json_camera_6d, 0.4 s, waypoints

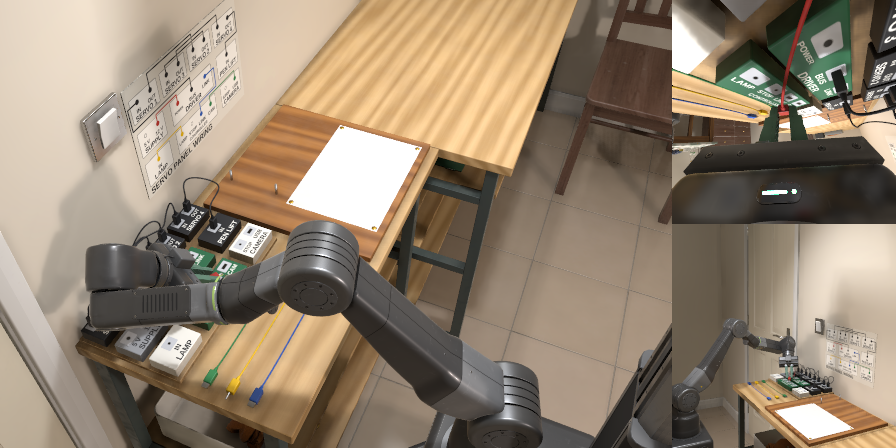R -236 99 1254, 53 14 84, -62 -62 49, 14. Base. Camera 1045, 1 -69 -72
{"arm": {"position": [-0.236, 0.099, 1.254], "rotation": [-0.583, 0.776, 0.241, -0.618, -0.616, 0.488], "gripper": 0.014}, "base": [0.000, 0.000, 0.000]}

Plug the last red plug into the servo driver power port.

{"arm": {"position": [-0.241, 0.087, 1.236], "rotation": [-0.785, 0.597, 0.166, -0.502, -0.770, 0.394], "gripper": 0.000}, "base": [0.000, 0.000, 0.000]}
